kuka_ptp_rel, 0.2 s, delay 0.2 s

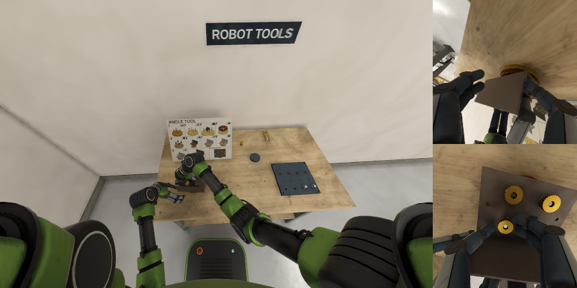R joints -40 20 77 36 -80 113, 456 175 73, 0 0 -100, 27 -96 0, 32, tips 0 -25 145, 12 24 146, -12 23 146. L joints 21 -23 121 20 -64 -148, 393 210 86, 17 -61 -77, 76 58 -29, 69, tips 0 44 145, 12 -42 146, -12 -42 146. Torso joints 707. Base. Head 0 52. Camera 108 2 887, 62 0 -78, 0 -100 0

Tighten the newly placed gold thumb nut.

R: PTP_REL {A1 0.12, A2 0.12, A3 -0.29, A4 0.26, A5 0.01, A6 -0.11}
L: GRIP(69.6)
